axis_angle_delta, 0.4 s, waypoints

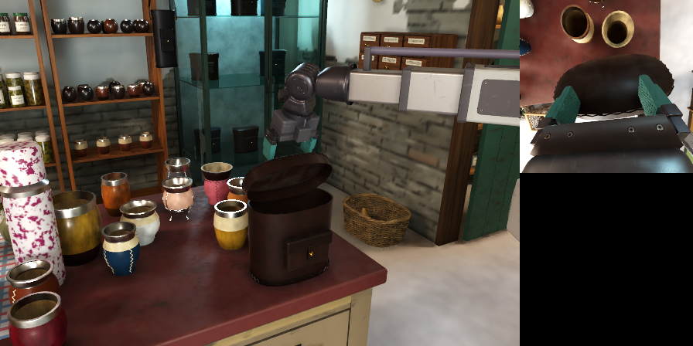R 637 196 318, 34 -9 -94, -26 -97 0, 94. Base. Camera -53 896 616, 70 -62 -34, -66 -75 0

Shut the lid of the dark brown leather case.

position: 0.0 0.0 -9.3
base: 0.0 0.0 0.0
